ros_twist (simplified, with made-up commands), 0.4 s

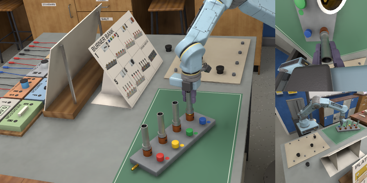R 492 398 113, 0 0 -100, 97 -25 0, 21. Base. Camera 257 1522 860, 31 -80 -52, -95 -30 -11

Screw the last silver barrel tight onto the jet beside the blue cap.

twist: {linear: {x: 0.003, y: 0.007, z: -0.003}, angular: {x: 0.00, y: 0.00, z: -0.75}}
gripper: {position: 0.012}
cmd_vel: {linear: {x: 0.000, y: 0.000}, angular: {z: 0.000}}
